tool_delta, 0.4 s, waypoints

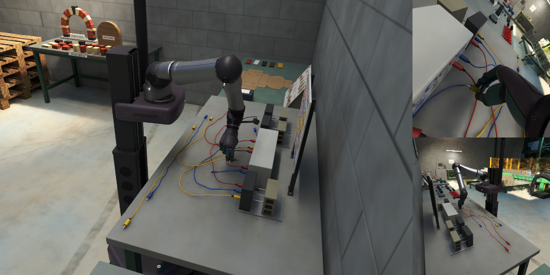R 155 796 1174, 0 100 0, -29 0 -96, 7, tips 14 35 125, 24 58 126, 6 56 125, -10 42 56, -22 42 51. Base. Camera 855, 3 51 86, 100 -5 0

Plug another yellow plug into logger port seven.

R550499506500500507493t503520493i498490497m499491496r500500501l500500500
